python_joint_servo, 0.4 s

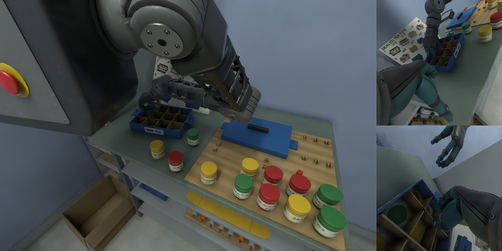R joints 36 27 -71 100 44 -41 -33, 450 63 75, 38 9 -92, -2 100 10, 25, tips 15 27 124, 24 66 125, 6 67 125, -10 40 66. L joints -41 60 3 138 49 -46 -9, 303 246 113, 0 0 -100, -71 71 0, 96, tips 15 12 123, 21 -106 124, 4 -106 125, -13 -107 122. Torso joints 446. Base. Camera -242 -350 532, 77 23 -59, 26 -97 -5
right.servo_j([0.628, 0.473, -1.235, 1.752, 0.760, -0.722, -0.569])
right.gripper.move(0.025)
right.move_thumb(0.015, 0.027, 0.124)
right.move_index(0.024, 0.066, 0.125)
right.move_middle(0.006, 0.067, 0.125)
right.move_ring(-0.010, 0.040, 0.066)
left.servo_j([-0.715, 1.042, 0.060, 2.406, 0.859, -0.801, -0.150])
left.gripper.move(0.096)
left.move_thumb(0.015, 0.012, 0.123)
left.move_index(0.021, -0.106, 0.124)
left.move_middle(0.004, -0.106, 0.125)
left.move_ring(-0.013, -0.107, 0.122)
torso.move(0.446)
base.move(0.000, 0.000, 0.000)

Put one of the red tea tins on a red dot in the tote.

right.servo_j([0.624, 0.470, -1.239, 1.740, 0.760, -0.710, -0.576])
left.servo_j([-0.649, 0.993, -0.074, 2.303, 0.808, -0.740, -0.203])
torso.move(0.488)
